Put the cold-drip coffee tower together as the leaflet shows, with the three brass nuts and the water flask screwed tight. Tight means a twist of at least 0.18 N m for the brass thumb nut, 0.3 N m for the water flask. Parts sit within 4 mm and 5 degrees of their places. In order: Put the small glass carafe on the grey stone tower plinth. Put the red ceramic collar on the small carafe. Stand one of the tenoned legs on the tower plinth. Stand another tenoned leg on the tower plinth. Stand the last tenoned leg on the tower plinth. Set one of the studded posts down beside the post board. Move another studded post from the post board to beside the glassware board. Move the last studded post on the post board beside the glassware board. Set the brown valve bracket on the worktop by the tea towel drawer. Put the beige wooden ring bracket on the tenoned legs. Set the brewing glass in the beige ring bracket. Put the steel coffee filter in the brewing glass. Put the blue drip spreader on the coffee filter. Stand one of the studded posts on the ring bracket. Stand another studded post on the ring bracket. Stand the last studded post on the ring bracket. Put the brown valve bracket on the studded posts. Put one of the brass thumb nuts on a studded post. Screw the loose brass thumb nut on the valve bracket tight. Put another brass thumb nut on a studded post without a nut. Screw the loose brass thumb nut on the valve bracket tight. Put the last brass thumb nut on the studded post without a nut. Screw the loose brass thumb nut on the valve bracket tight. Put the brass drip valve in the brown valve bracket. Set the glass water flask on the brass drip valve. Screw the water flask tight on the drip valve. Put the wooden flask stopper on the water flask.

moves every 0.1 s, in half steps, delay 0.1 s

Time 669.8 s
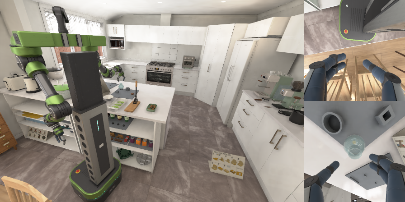C526 R386651740484597520422500437072t500455645i512543646m488544646e370598632 L310708460500600499585500447040t500529645i512472646m488472646e354607425

hold
hold
hold
hold
hold
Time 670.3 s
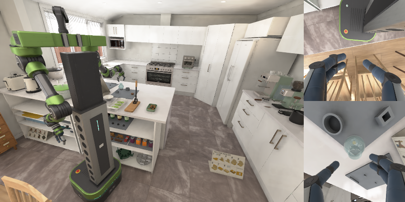C526 R386650740484597520422500437072t500455645i512543646m488544646e370598632 L310708459500600499585500447040t500529645i512472646m488472646e354607425

hold
hold
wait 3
R496518500
R490538503
R492556503
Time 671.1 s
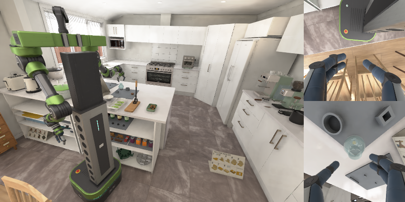C526 R386652740484597520422500437072t500455645i512543646m488544646e370598632 L310708459500600499585500447040t500529645i512472646m488472646e354607425

R495560502
R497556501
R496546499
R497530497
hold
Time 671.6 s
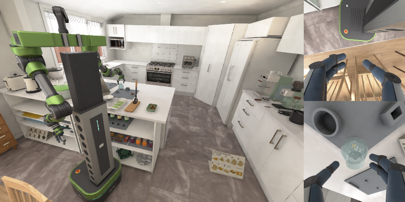C526 R385663741484597520422500437072t500455645i512543646m488544646e369596634 L310708459500600499585500447040t500529645i512472646m488472646e354607425

hold
Rt500505500i500496500m500496500
Ri500495500m500495500
Rt500505500i500495500m500495500
Rt500505500i500495500m500495500
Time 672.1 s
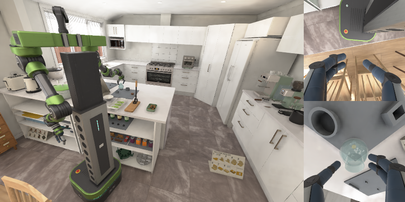C526 R385664741484597520422500437064t500459645i512540646m488540646e369596634 L310708459500600499585500447040t500529645i512472646m488472646e355607425

Rt500505500i500495500m500495500
Rt500505500i500495500m500495500
Rt500505500i500495500m500495500
Rt500505500i500495500m500495500
Rt500505500i500495500m500495500
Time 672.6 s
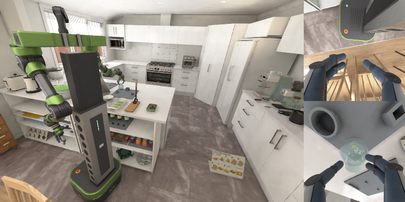C526 R385664741484597520422500437050t500466645i512533646m488533646e369596634 L310708459500600499585500447040t500529645i512472646m488472646e354607425

Rt500505500i500495500m500495500
Rt500505500i500495500m500495500
Rt500505500i500495500m500495500
Rt500505500i500495500m500495500
Rt500505499i500497499m500497499
Rt500517494i500488496m500488496
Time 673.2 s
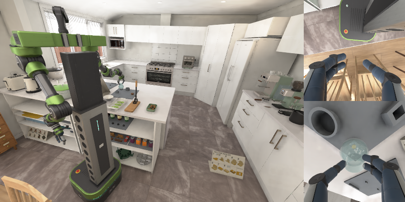C526 R385664741484597520422500437037t500472646i512527647m488527647e369596634 L310708459500600499585500447040t500529645i512472646m488472646e354607425

Rt500528488i500479493m500479493
R501496498t500530486i500476491m500476491
Rt500529487i500475491m500475491
hold
Rt500528488
R501494498
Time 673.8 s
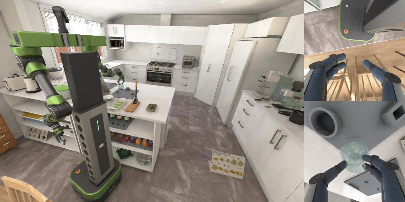C526 R385664741484597520422500437033t500476644i512526646m488526646e369596634 L310708459500600499585500447040t500529645i512472646m488472646e355607425

R499478497
R499462497
R499448497
R499446497
R499458497
hold
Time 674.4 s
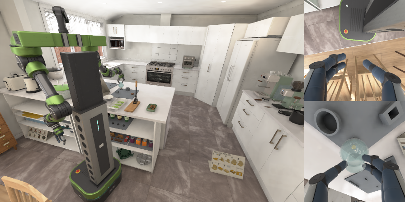C526 R385658741484597520422500438033t500476644i512526646m488526646e369597633 L310708459500600499585500447040t500529645i512472646m488472646e355607425

hold
hold
hold
R500496496
R498492495
R482472491500494500500
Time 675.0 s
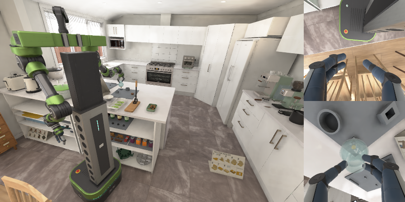C526 R385655741484597520422500437033t500476644i512526646m488526646e369597633 L310708459500600499585500447040t500529645i512472646m488472646e355607425

R463446485500490500500
R438422478500482500500
R418410468500476500500
R401406463500472500500
R391408459500470500500
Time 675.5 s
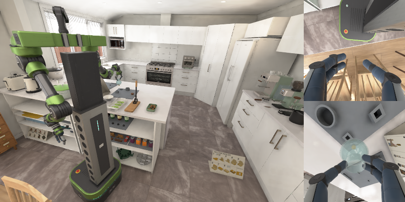C526 R375644738482597519428500430033t500476644i512526646m488526646e366601630 L310708459500600499585500447040t500529645i512472646m488472646e355607425

R388410458497468501500
R385410454497468501500
R385412453497468501500
R383414454500470500500
R383418454500470500500
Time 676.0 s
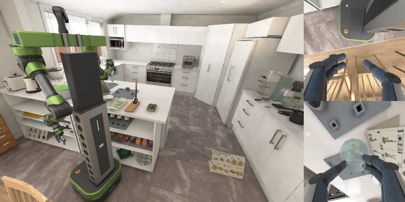C526 R353627730479597514444500417033t500476644i512526646m488526646e358605627 L310708459500600499585500447040t500529645i512472646m488472646e354607425

R381418453499470502500
R381420449497472501500
R379422446497472501500
R376424444498474499500
R375426446500474500500
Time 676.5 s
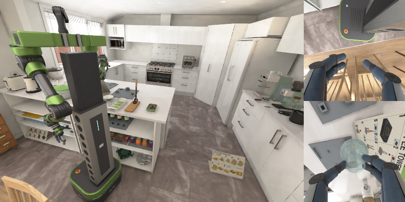C526 R330612721477597509461499408033t500476644i512526646m488526646e349604627 L310708459500600499585500447040t500529645i512472646m488472646e354607425

R375428446500474500500
R376430444499474502500
R374432444497476501500
R374434444498476499500
R372438443498476499500
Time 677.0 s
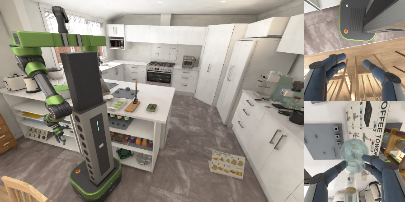C526 R305599711475597505477499403033t500476644i512526646m488526646e337600628 L310708459500600499585500447040t500529645i512472646m488472646e354607425

R373442441500476500500
R372444439500478500500
R372446437500478500500
R372450432499478502500
R373454430499478502500t500527489i500474491m500474491
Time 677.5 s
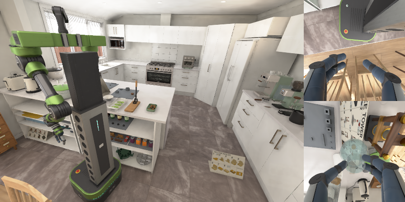C526 R280589700476597501492499400033t500476644i512526646m488526646e324594627 L310708459500600499585500447040t500529645i512472646m488472646e354607425

R374462427499478502500
R374466427500478500500
R375472425500478500500
R376474423500478500500
R378480422500478500500
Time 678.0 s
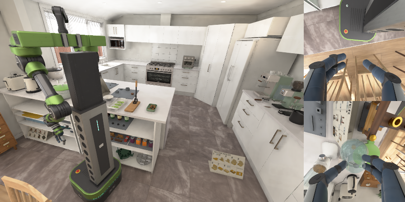C526 R255582687476597497507499400033t500475644i512526646m488526646e310588623 L310708459500600499585500447040t500529645i512472646m488472646e354607425

R379484420500476500500
R381488421500476500500
R385490422500476500500
R401494431500478500500
R421496443499482502500
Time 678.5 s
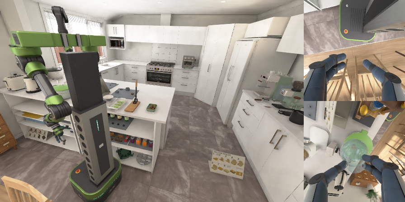C526 R231580672478597493523498403033t500475644i512526646m488526646e298582616 L310708459500600499585500447040t500529645i512472646m488472646e354607425

R451498461499488502500
hold
hold
hold
hold
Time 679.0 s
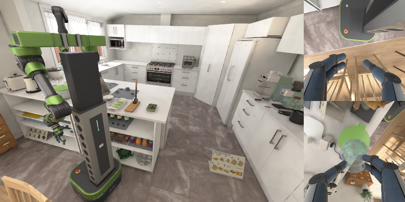C526 R223580666478597491529498404033t500475644i512526646m488526646e293580612 L310708459500600499585500447040t500529645i512472646m488472646e354607425

R501496498
hold
B497501498
B486503494
B471506487
B456509480
